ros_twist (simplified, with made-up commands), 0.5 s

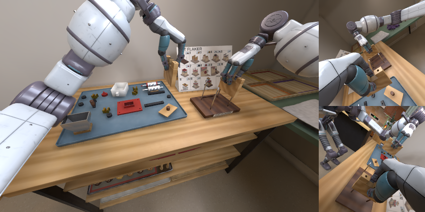R 734 -436 160, 1 0 -100, -16 99 0, 12, tips 21 40 153, 29 72 154, 6 73 154. L 720 -108 252, 0 0 -100, -14 99 0, 12, tips 20 -41 153, 28 -73 154, 5 -73 155. Camera 263 -9 401, 78 -8 -62, -11 -99 0

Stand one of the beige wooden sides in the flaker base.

right_twist: {linear: {x: 0.002, y: -0.001, z: -0.025}, angular: {x: 0.00, y: 0.00, z: 0.00}}
right_gripper: {position: 0.001}
right_thumb: {thumb_x: 0.000, thumb_y: 0.000, thumb_z: 0.000}
right_index: {index_x: 0.000, index_y: 0.000, index_z: 0.000}
right_middle: {middle_x: 0.000, middle_y: 0.000, middle_z: 0.000}
left_twist: {linear: {x: 0.000, y: 0.000, z: 0.000}, angular: {x: 0.00, y: 0.00, z: 0.00}}
left_gripper: {position: 0.000}
left_thumb: {thumb_x: 0.000, thumb_y: 0.000, thumb_z: 0.000}
left_index: {index_x: 0.000, index_y: 0.000, index_z: 0.000}
left_middle: {middle_x: 0.000, middle_y: 0.000, middle_z: 0.000}
